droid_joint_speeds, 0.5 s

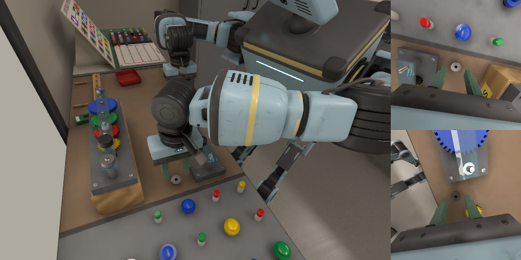R joints 125 63 -83 134 97 -96 -1, 377 -254 44, 0 0 -100, 96 -30 0, 40. L joints 136 8 -106 67 -72 83 128, 600 37 44, 0 0 -100, 96 -30 0, 41. Torso joints 335. Base. Camera 771 291 458, -50 -56 -66, -77 63 5

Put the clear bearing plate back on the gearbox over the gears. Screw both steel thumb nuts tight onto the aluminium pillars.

[-0.07, 0.01, -0.12, 0.02, -0.15, 0.11, 0.00, 0.63, -0.04, -0.01, -0.09, 0.03, 0.00, -0.12, 0.01, 0.63, -0.001, 0.000, 0.000, 0.000]
